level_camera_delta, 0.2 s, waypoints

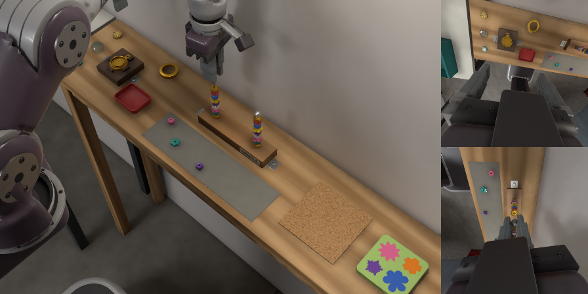R -52 809 792, 0 100 0, 54 0 84, 13. L -271 718 937, 0 100 0, 72 0 -69, 94. Base. Camera 976, -4 80 60, 100 5 0

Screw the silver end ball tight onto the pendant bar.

R500501500500499500487 L500500500500500500500 B500500500
